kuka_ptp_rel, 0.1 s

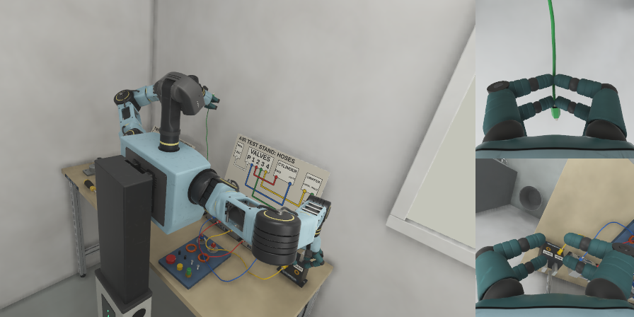R joints 57 122 -66 132 -81 76 72, 270 -449 220, 0 0 -100, -50 87 0, 22, tips 19 -19 109, 19 19 109, -19 19 109, -19 -19 109. L joints 140 68 -105 115 69 -82 -29, 537 330 536, 82 23 -52, -28 96 -2, 0, tips 19 6 110, 19 -8 110, -19 -7 110, -19 8 110. Torso joints 827. Base. Camera -439 -681 856, 72 57 -39, 66 -73 15

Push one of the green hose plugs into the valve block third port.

R: GRIP(22.2)
L: PTP_REL {A1 0.68, A2 0.20, A3 1.76, A4 -1.45, A5 1.65, A6 1.43, A7 -3.70}
L: GRIP(0.5)
